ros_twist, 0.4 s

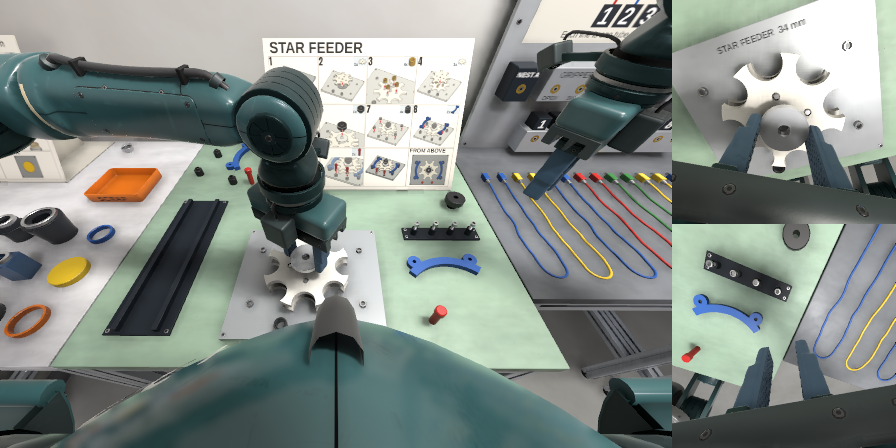R 369 -289 162, 1 1 -100, 57 -82 0, 25. L 309 47 76, 0 0 -100, -51 -86 0, 46. Base. Head 0 49. Camera 108 0 376, 66 0 -75, 0 -100 0

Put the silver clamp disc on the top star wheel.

right_twist: {linear: {x: 0.000, y: 0.000, z: 0.000}, angular: {x: 0.00, y: 0.00, z: 0.00}}
right_gripper: {position: 0.025}
left_twist: {linear: {x: 0.000, y: 0.000, z: -0.025}, angular: {x: 0.00, y: 0.00, z: 0.00}}
left_gripper: {position: 0.038}
cmd_vel: {linear: {x: 0.000, y: 0.000}, angular: {z: 0.000}}
head: {pan: 0.00, tilt: 0.00}
